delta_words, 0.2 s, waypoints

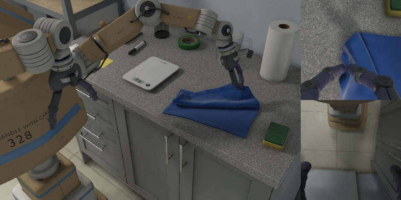R -242 558 647, 0 100 0, 65 0 76, 126, tips 0 -74 146, 0 74 147. L 303 742 957, 35 91 -24, -43 -6 -90, 1, tips 0 2 145, 0 -16 145. Camera 1726, -4 64 77, 100 6 0

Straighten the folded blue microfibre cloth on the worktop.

R right 0 L left 7 up 18 near 34 tipnear 2 ccw 4 tipleft 1 close 1t500472480i500542473
